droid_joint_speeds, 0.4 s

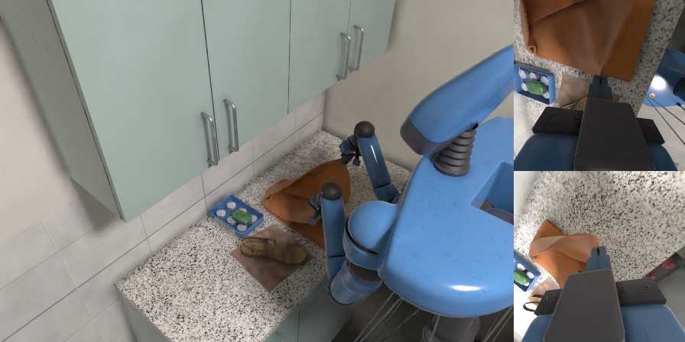R joints 24 19 115 2 -112 17, 532 -414 1099, 36 -13 -92, -62 -77 -13, 3. L joints -44 16 107 -4 -101 -50, 455 -129 1042, 32 -22 -92, -94 2 -33, 3. Torso joints 776. Camera -166 847 2271, 52 -54 -66, -74 -68 -3

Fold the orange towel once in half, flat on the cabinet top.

[0.29, 0.07, 0.27, 0.47, 0.00, 0.48, 0.99, 0.00, 0.04, 0.36, -0.14, 0.04, -0.21, 1.00, 0.000]
